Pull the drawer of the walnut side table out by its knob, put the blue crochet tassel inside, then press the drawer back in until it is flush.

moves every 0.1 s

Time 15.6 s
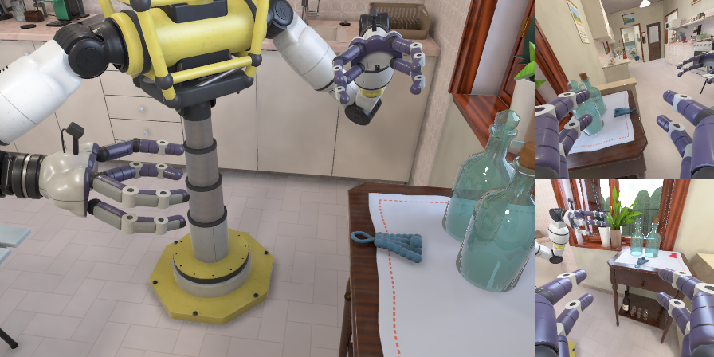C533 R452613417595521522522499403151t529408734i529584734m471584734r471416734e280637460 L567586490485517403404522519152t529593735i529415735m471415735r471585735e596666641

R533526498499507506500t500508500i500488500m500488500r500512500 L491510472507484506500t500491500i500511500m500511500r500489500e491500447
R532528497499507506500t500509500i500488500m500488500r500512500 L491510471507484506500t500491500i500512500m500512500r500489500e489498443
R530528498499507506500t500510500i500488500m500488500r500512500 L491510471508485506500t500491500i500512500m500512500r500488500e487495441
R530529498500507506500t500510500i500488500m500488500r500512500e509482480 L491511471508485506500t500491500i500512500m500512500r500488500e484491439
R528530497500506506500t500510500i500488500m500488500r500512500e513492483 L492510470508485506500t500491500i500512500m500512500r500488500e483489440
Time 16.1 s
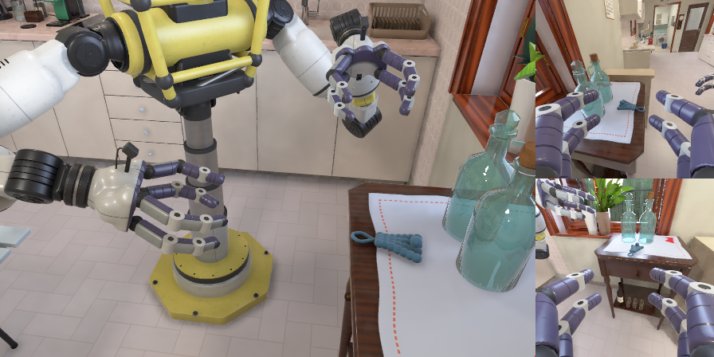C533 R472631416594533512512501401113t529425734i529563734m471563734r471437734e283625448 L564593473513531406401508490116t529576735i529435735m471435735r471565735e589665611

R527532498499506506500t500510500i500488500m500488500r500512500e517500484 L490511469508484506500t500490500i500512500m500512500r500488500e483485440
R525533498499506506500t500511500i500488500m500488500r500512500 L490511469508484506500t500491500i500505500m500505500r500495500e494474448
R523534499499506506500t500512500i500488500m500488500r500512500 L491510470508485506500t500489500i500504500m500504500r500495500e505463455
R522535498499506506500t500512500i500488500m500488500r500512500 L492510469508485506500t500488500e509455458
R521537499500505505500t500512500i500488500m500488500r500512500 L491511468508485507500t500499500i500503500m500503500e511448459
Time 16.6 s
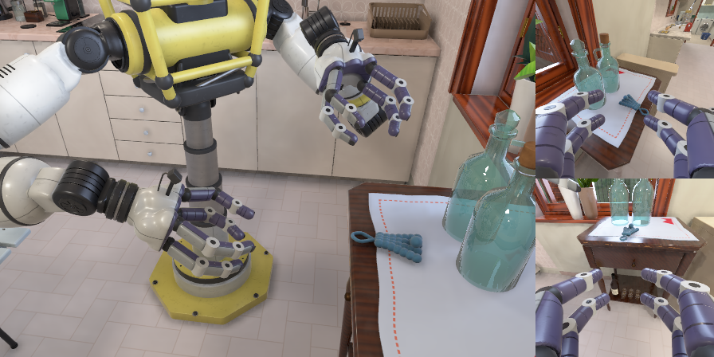C533 R485650414590543504503501400075t529444734i529545734m471545734r471455734e295632441 L560600456535545418408500460089t529559735i529444735m471444735r471556735e587651584

R519538499500505505500t500512500i500489500m500489500r500511500 L491511468508486507500t500494499i500513498m500513498r500487498e506448460
R519538499500505506500t500512500i500495500m500495500r500505500 L491511468509487507500t500499500i500501500m500501500r500499500e499451460
R519538499499505506500t500512500i500497500m500497500r500503500 L492511467508487507500t500490499i500508499m500508499r500492499e495452462
R521537499499505506500t500501500 L492511467508487507500t500498500i500494501m500494501r500506501e491452463
R523537499500505505500t500505498i500488497m500488497r500512497 L492512467508487507500e487453464
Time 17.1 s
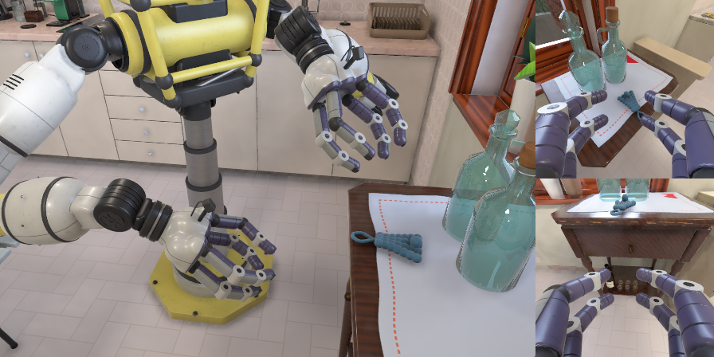C533 R496671414585552497496501400053t529458734i529536734m471536734r471464734e309645440 L557607439550560438424497436079t529554734i529449734m471449734r471551734e586624563

R526534498500505505500t500505500i500499500m500499500r500501500 L493513467507487508500e485454467
R529533498500505505500t500508499i500492498m500492498r500508498 L495514467507486508500e483456470
R531527497499504504500t500502501i500505501m500505501r500495501 L498515469507487508500e481459473
R533522497499503503500r500495501 L500517470506487508500e481460476
R532516497499503503500 L503519473505489507500e484462481
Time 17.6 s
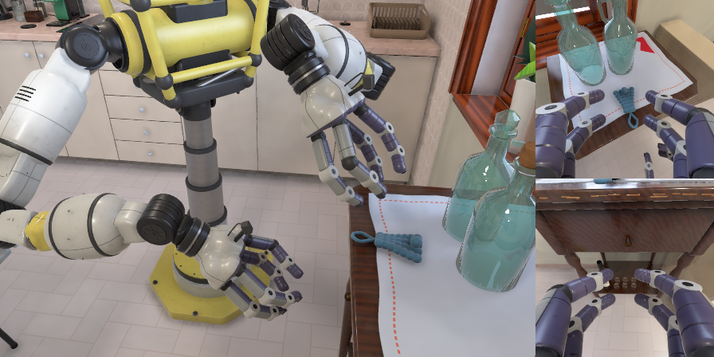C533 R512687412581558493490501400045t529464734i529534734m471534734r471465734e328659441 L556616423557574463446499416084t529555734i529445735m471445735r471554735e574600545

R529509497 L506519478504491506500e488468487
R525503497i500501501m500501501 L509517485503493506500e494477494
R521502498 L511518489502495505500e499483498
R514501498 L509513494500498504500e505490502
R507499500500501500500 L503505498
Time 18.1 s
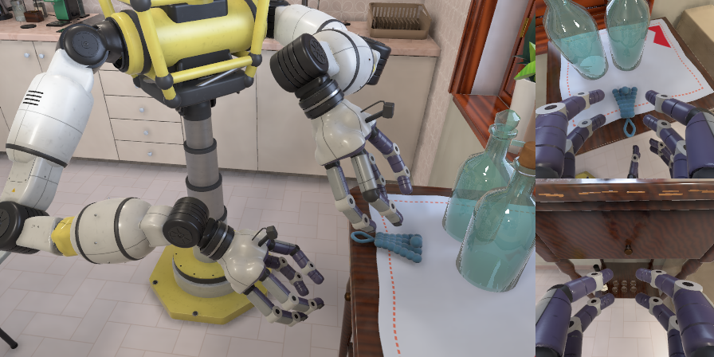C533 R523689411581559492489500401046t529464734i529536735m471536735r471464734e342664441 L561625417556579476458502409084t529555734i529445735m471445735r471554735e568587539

L500500500
hold
hold
L500500500500500500500
R502500499 L501501499
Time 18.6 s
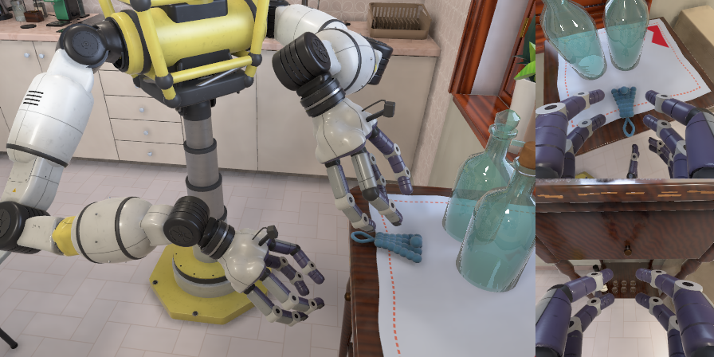C533 R523688411580559491489500401046t529464734i529536735m471536735r471464734e342664441 L561625417555580474457500410084t529555734i529445735m471445735r471554735e570587540

R509500497 L508507495500499500500e501494500
R517501495 L516514492e505488502
R523501493500501500500 L520519490500499500500e506484503
R526500493 L521522490e505492502
R524500494 L517523492499500501500
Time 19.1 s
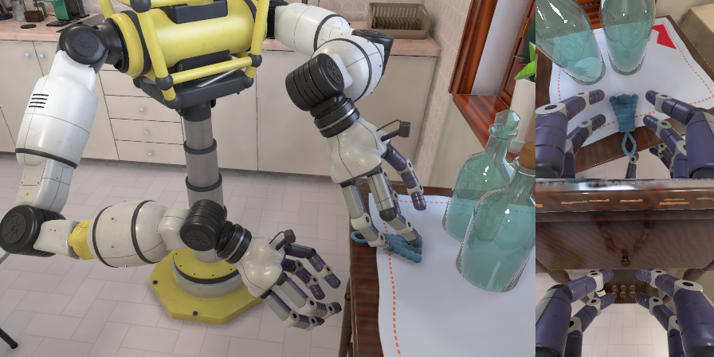C533 R534689408580559491488501401046t529464734i529536735m471536735r471464734e352666440 L570634413556579476459502409084t529555734i529445735m471445735r471555735e570582540

R521501496 L513524495
R515500498 L508519497
R510499498 L504512498
R505500499 L501506499
hold
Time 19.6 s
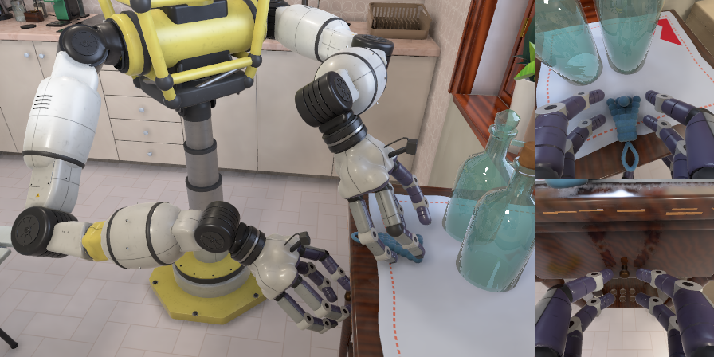C533 R540689407580559490488500401046t529464734i529536735m471536735r471464734e360666439 L573641412556579475459500409084t529555734i529445735m471445735r471554735e571586541

Lr500501500
hold
Rt500507500i500492500m500492500r500506500 Lt500493500i500507500m500507500r500493500
Rt500512500i500487500m500487500r500511500 Lt500488500i500512500m500512500r500488500
Rt500512500i500487500m500487500r500511500 Lt500488500i500512500m500512500r500488500
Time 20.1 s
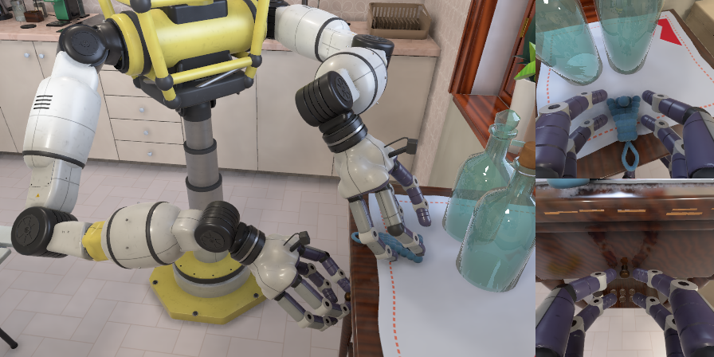C533 R540689407580559490488500401027t529474734i529527735m471527735r471472734e360666439 L573641412555579475459500409066t529545735i529454735m471452735r471547735e571586541

Rt500512500i500487499m500487499r500511500 Lt500488500i500513500m500513500r500488500
Rt500505500i500494499m500494499r500511500 Lt500488500i500513500m500513500r500488500
Rt500499500i500500499m500495500r500505500 Lt500488500i500513500m500513500r500487500
Ri500500499m500497500r500505500 Lt500489500i500512500m500513500r500487500
Rt500508497i500489496m500493497r500507497 Lt500495500i500506499m500501499r500500499
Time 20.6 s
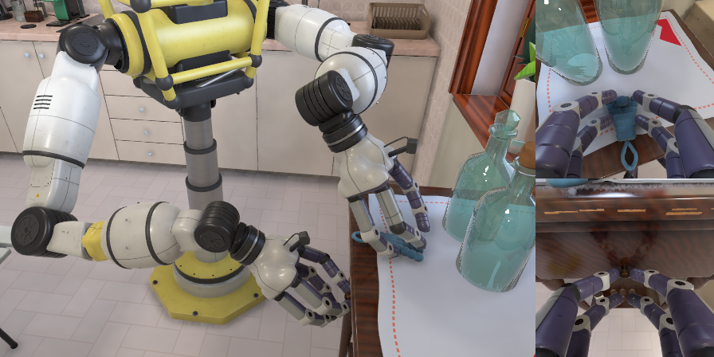C533 R540689407580559490488500401020t529477735i529523735m471517735r471482734e360666439 L573641412555579475459500409031t529528735i529471735m471464736r471536736e571586541

Rt500518493i500475491m500481491r500519491 Lm500506498r500494498
Rt500526489i500464484m500471485r500529485 Lt500494497i500510496m500516495r500484495
Rt500526488i500463482m500473486r500526486 Lt500486495i500521493m500527492r500473492
Lt500479492i500530488m500538486r500462486
Rt500525489m500475487 Lt500483493i500525489m500540485r500461485
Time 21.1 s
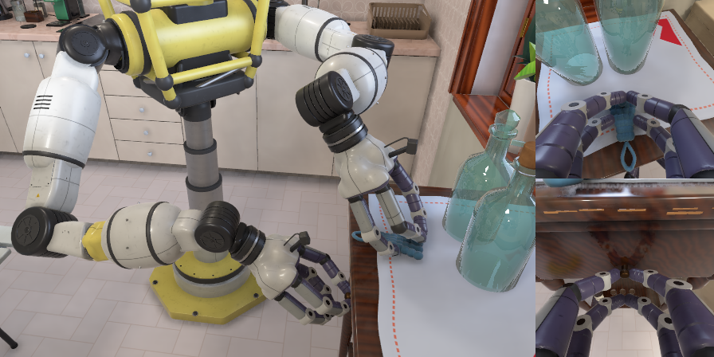C533 R540689407580559490488500401014t529480734i529520734m471509731r471490731e360667439 L573641412555579475459500409000t529513730i529492728m471467735r471530734e571586541

Rr500525487 Lt500490496i500513494m500537487r500465487
Lt500512505i500483507m500509500r500495501
Lm500508500r500496501
Lm500508500
Lm500509498r500494499
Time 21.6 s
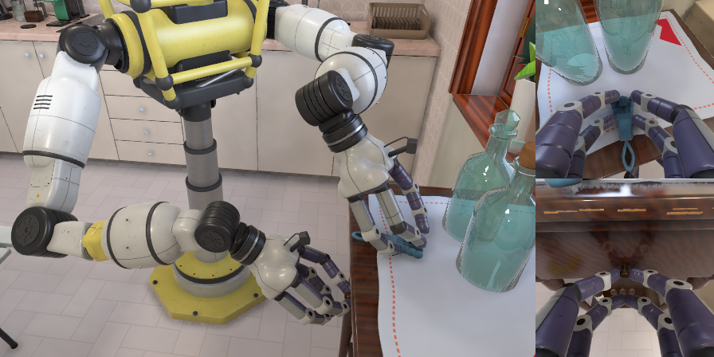C533 R540689407580559490488500401014t529480734i529520734m471509731r471490731e360666439 L573641412555579475459500409022t529524734i529477735m471471736r471529736e571586541

Li500498500m500510497
R498499500 L501502499m500511497r500492498
R492500501 L501498499m500512497r500491498
R485500502 L500493500r500490497
R476500503 L499484500m500513496
R469499504 L497478500m500514495r500488496
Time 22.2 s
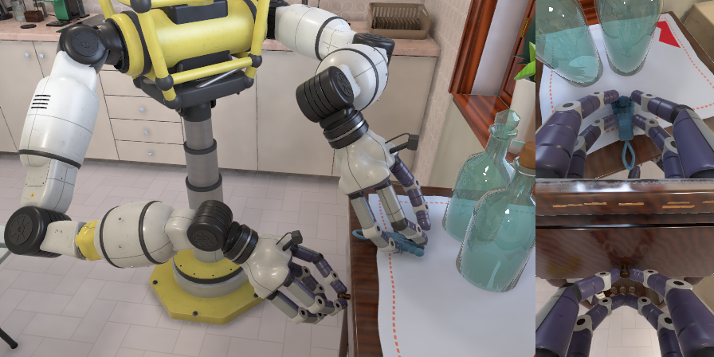C533 R535689408580559490487500401014t529480734i529520734m471509731r471490731e354666440 L573638412555579475458500409023t529524735i529475734m471471736r471530736e572584541

R463499505 L492475501500501500500r500487495
R460500505 L486476503500503500500m500515495r500486495
R459500506e458492507 L480481504500505500500m500515495
R457499506 L475487505501506499500m500516494r500485495
R457499506 L472494506501506499500r500484494
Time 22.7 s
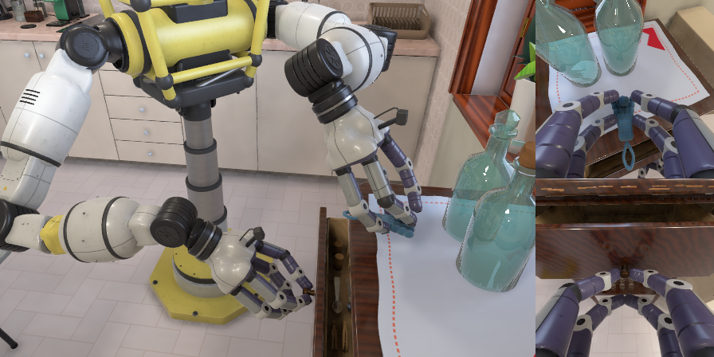C533 R514689410580559489487500401014t529480734i529520734m471509731r471490731e333663442 L564626413554579470452499412023t529524735i529475734m471472736r471529736e573578542

R457500506 L470499506501507499500m500517494e499503499
R458499505e456481506 L471501506501507500500m500517494r500483494e499505499
R458499505e456476507 L471502505501507500500r500483494e499504499
R459499505e457471506 L471499505500507500500m500518493r500482494e498501499
R461500505 L470502506501506500500
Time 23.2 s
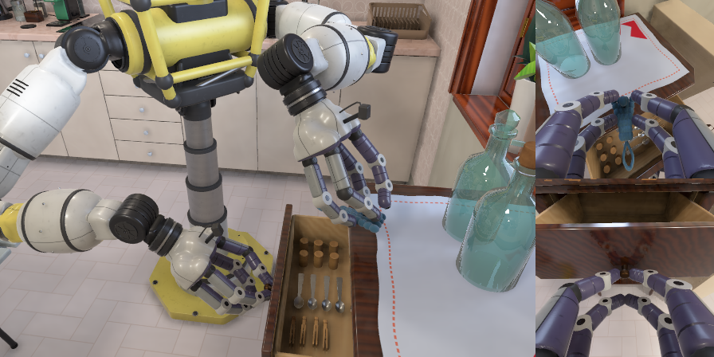C533 R493689413580559489487500401014t529480734i529520734m471509731r471490731e309652446 L550626415550578463441500419023t529524735i529475734m471472735r471528735e573580542

R466500504 L474502505501506500500m500519493r500481494
R469499504 L476502505501506500500r500481493
R474499503 L480500504501504500500m500519493r500480493
R478499503 L483501503501504501500
R482499502 L487501502501503501500m500520493r500479493
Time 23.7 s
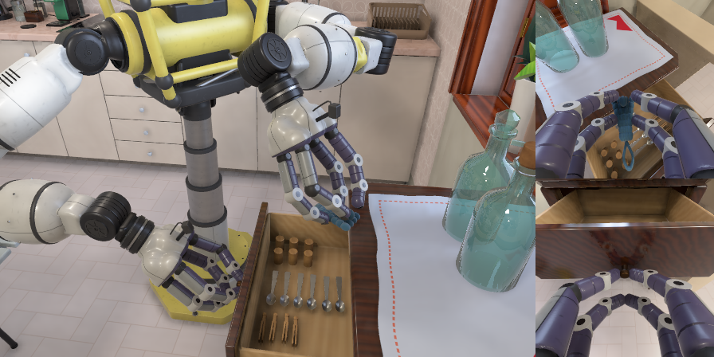C533 R476689415580558490487500401014t529480734i529520734m471509731r471490731e293639448 L535627417546578457432500427023t529524735i529475734m471473735r471528735e573580542

R487499502 L491500502500502500500
Lm500520492r500479493
R497499500 Lm500521492r500478493
L501500500501500501500
Lr500478492
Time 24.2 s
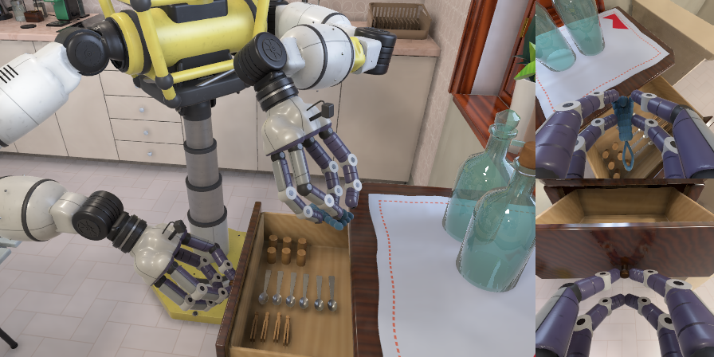C533 R472689416580559490488500401014t529480734i529520734m471509731r471490731e289636448 L533627418545578456431500428023t529524735i529475734m471473735r471527735e572581542

Lm500522492r500478492
R500500500
L497501497r500477492
L491504489499502499500
L483507479499504499500m500523491
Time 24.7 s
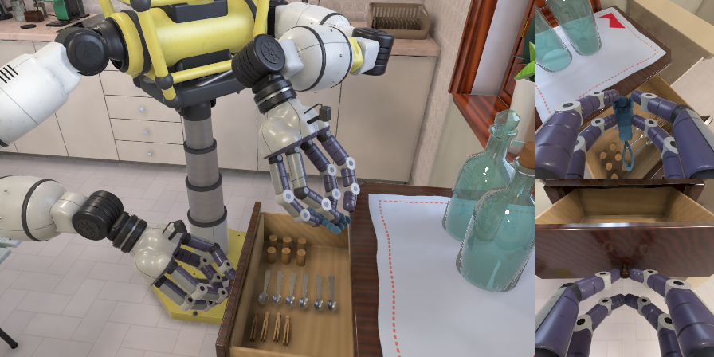C533 R472689416580559490488500401014t529480734i529520734m471509731r471490731e289636448 L531628414545578456429500429023t529524735i529475734m471473735r471526735e571581540

L476509470498505499500r500477491
L473511465498505498500r500476491
L472515463497506498500m500524491e468509484
L475520464496507498500
L482528468495507499500
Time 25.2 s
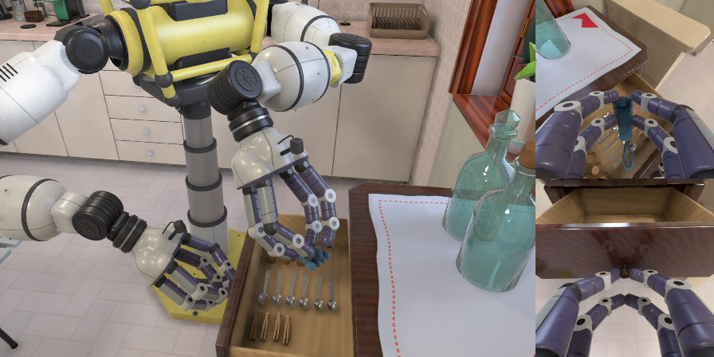C533 R472689416580559490488500401014t529480734i529520734m471509731r471490731e290635449 L518636395543576451423502436023t529525735i529475734m471473735r471526735e553583531

L489538474496506499500m500525491r500476491
L498544481
L505546489497503500500m500525490r500475490
L511548494m500525490
L514548497e513529509
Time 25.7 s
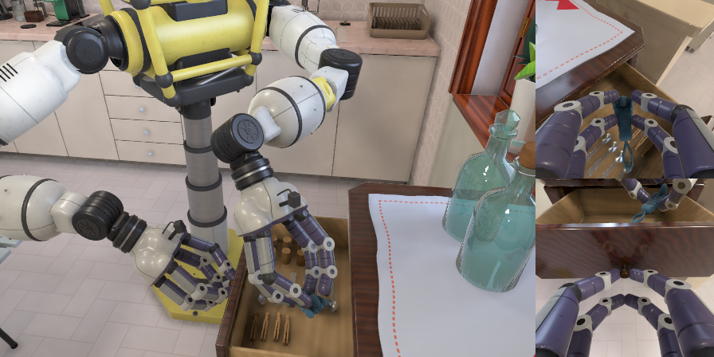C533 R472689416580559490488500401014t529480734i529520734m471509731r471490731e289635449 L519660387542574448421501439023t529525735i529475734m471474735r471526735e548594530

L514547499m500526490e510531508
L512544499r500475490e507526507
L511536499
L509529500499501500500
L507521500m500527490r500474490
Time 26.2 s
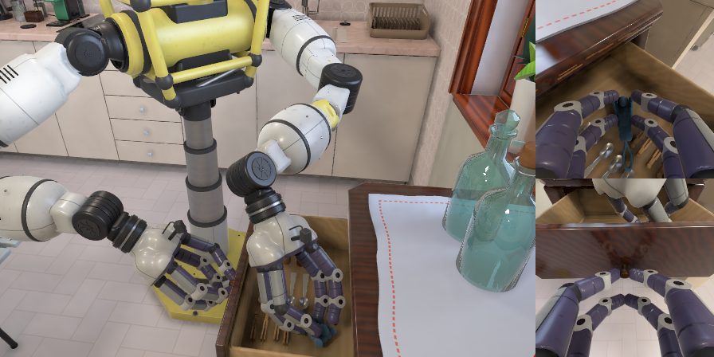C533 R472689416580559490488500401014t529480734i529520734m471509731r471490731e289636448 L525679387541574447421500439023t529525735i529475734m471474735r471526735e550606533

L504514500
hold
L500503500
Lm500527489
hold
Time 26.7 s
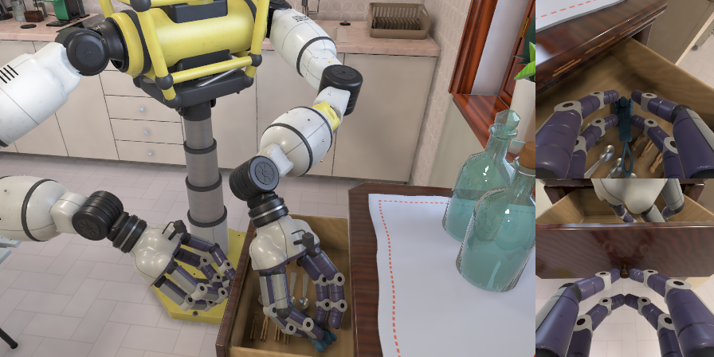C533 R472689416580559490488500401014t529480734i529520734m471509731r471490731e289636448 L526682387541574446420500440023t529525735i529475734m471474735r471525734e551607533

L500500500
hold
hold
Lm500528489
hold
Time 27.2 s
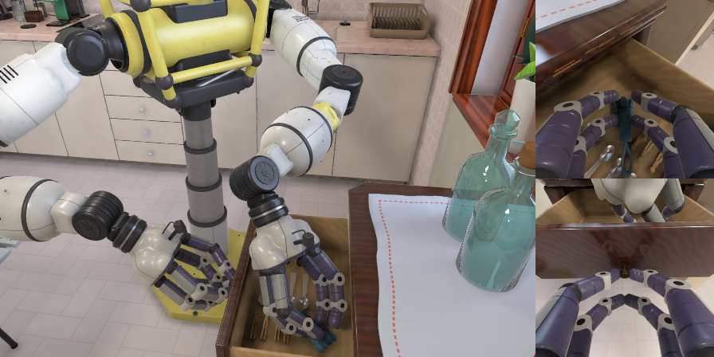C533 R472689416580559490488500401014t529480734i529520734m471509731r471490731e289636448 L526682387541574446420500440023t529525735i529475734m471474735r471525734e551607533

Lt500511500i500489500m500517491r500486493
Lt500519500i500481500m500506492r500497494
Lt500516500i500483500m500502493r500500495
Lm500499496r500502497
Lm500496499r500504499
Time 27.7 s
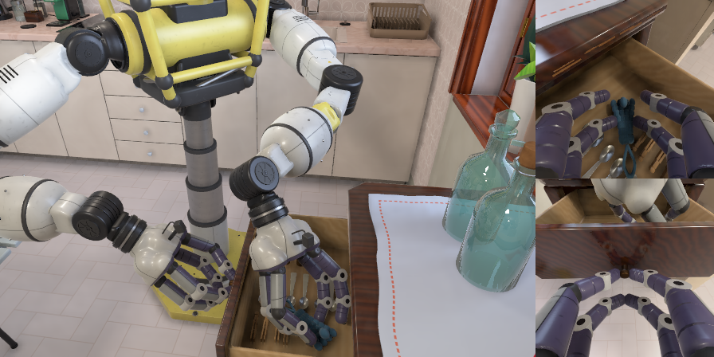C533 R472689416580559490488500401014t529480734i529520734m471509731r471490731e289636448 L526682387541574446420500440061t529543735i529457734m471472729r471530730e551607533

Lm500493501r500506500
Lm500492502r500507501
Lm500489504r500509503
Lm500490504r500508504
Lm500493503r500506503
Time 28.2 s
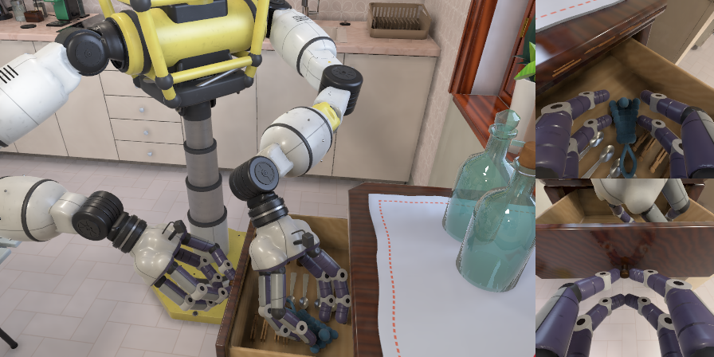C533 R472689416580559490488500401014t529480734i529520734m471509731r471490731e289636448 L526682387541574446420500440062t529544735i529456734m471458733r471542734e551607533

hold
hold
hold
hold
L499497500
L496489501
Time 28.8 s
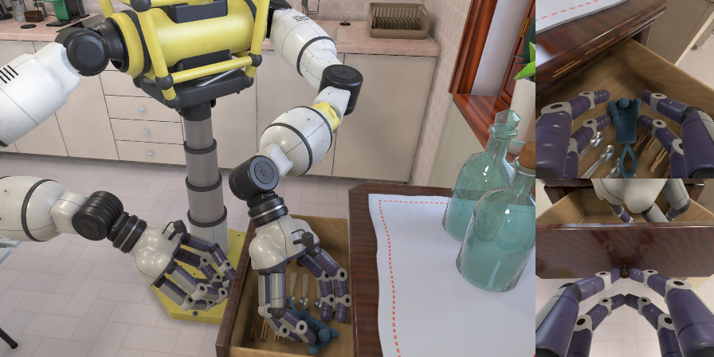C533 R472689416580559490488500401014t529480734i529520734m471509731r471490731e289636448 L525681387541574446420500440062t529544735i529456734m471456734r471543735e551607533

L493478502
L489466502
L487456501
L485450501
R503499500 L485449502
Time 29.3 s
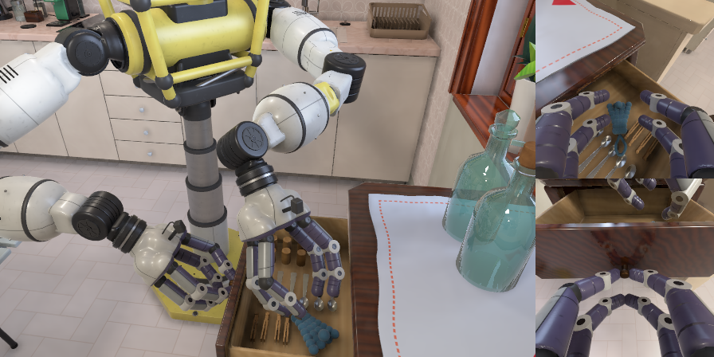C533 R472689416580559490488500401014t529480734i529520734m471509731r471490731e289636448 L519659388540573445420500440062t529544735i529456734m471456734r471543735e551597532

R508499499 L485450502
R516500497 L486449502e491476494
R523499496 L487449505
R530499495 L487451510
R535499495 L489452517
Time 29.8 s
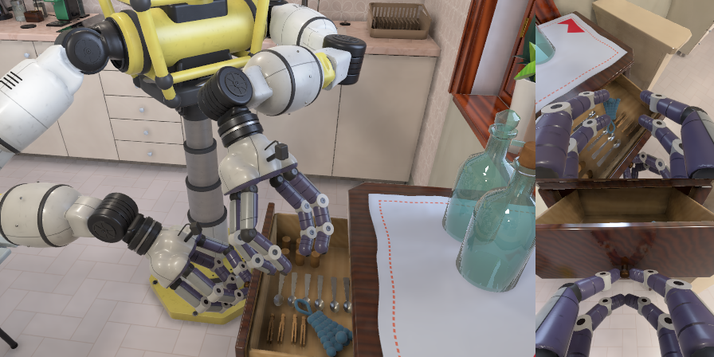C533 R483689414580559491488500401014t529480734i529520734m471509731r471490731e299644447 L511633392540574446420500440062t529544735i529456734m471456734r471544735e549583530

R538499494 L492458520
R541499494 L495464520
R541500494 L496471518
R540500494 L497478514
R540499494 L498484510
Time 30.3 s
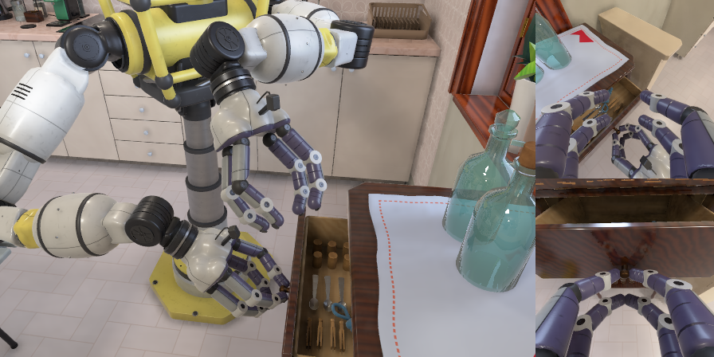C533 R504689411580559491488501401014t529480734i529520734m471509731r471490731e321657443 L508616401541573445420500440062t529544735i529456734m471456734r471544735e554574532

R539500494
R539500494
R537500495
R535499495
R531499496
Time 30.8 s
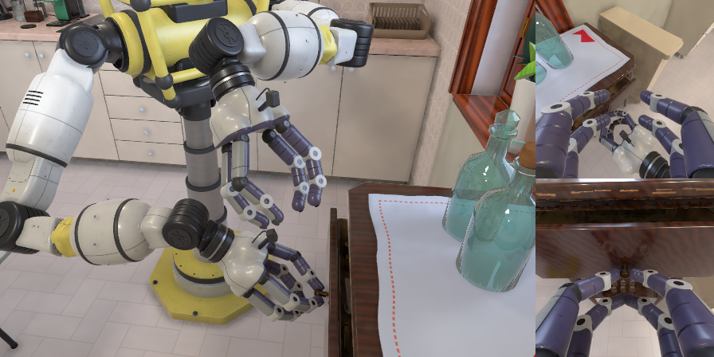C533 R523689409580559491488501401014t529480734i529520734m471509731r471490731e342664440 L508615402541574446420500440062t529544735i529456734m471456734r471544735e554572532

R528500496
R523500497
R519499497
R516499498
R513499498
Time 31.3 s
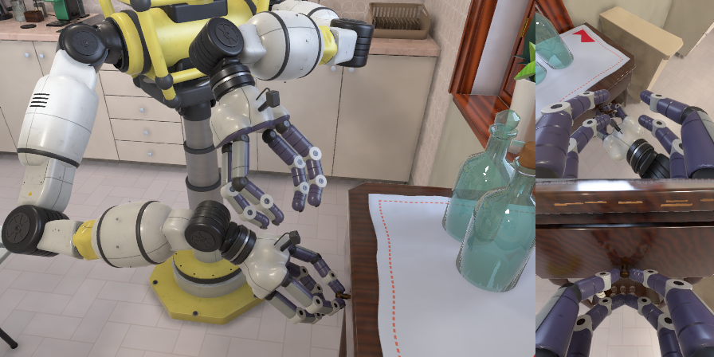C533 R536689408580559491488500401014t529480734i529520734m471509731r471490731e355665439 L508615402541574446420500440062t529544735i529456734m471456734r471544735e554572532

R511499499
R508499499
R506499499
R505499499e506504503
R504500499
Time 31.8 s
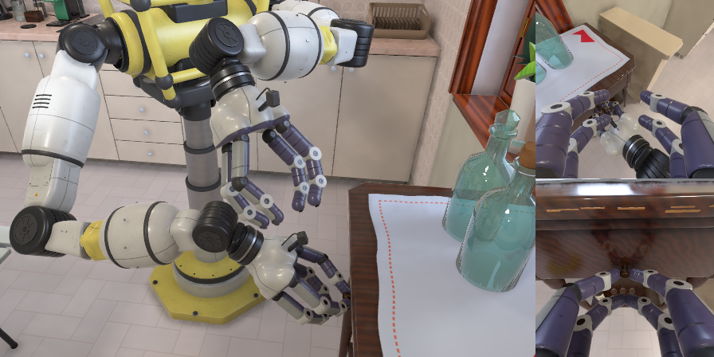C533 R539689407580559491488500401014t529480734i529520734m471509731r471490731e359666440 L508615402541574446420500440062t529544735i529456734m471456734r471544735e554572532

R503500499
R502499500
R502499500
R502499500
R502499499
